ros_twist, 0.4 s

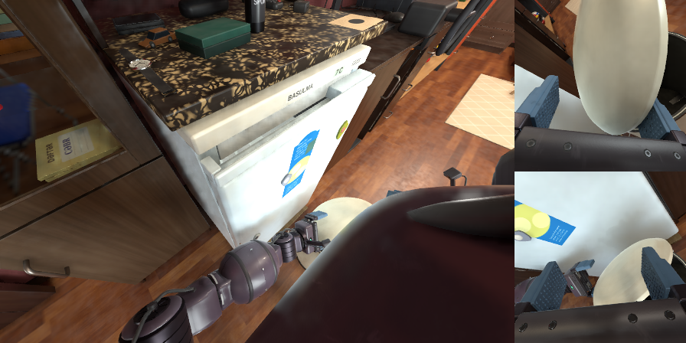R 272 -513 613, 90 9 -42, -20 -78 -60, 94. L 360 -357 454, -25 -93 -28, -61 38 -70, 94. Camera 362 -49 1065, 45 -40 -80, -66 -75 0

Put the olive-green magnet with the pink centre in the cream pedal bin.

right_twist: {linear: {x: 0.140, y: -0.041, z: 0.071}, angular: {x: -0.61, y: -0.35, z: 0.07}}
right_gripper: {position: 0.094}
left_twist: {linear: {x: 0.027, y: 0.004, z: 0.010}, angular: {x: 0.05, y: 0.20, z: 0.21}}
left_gripper: {position: 0.094}
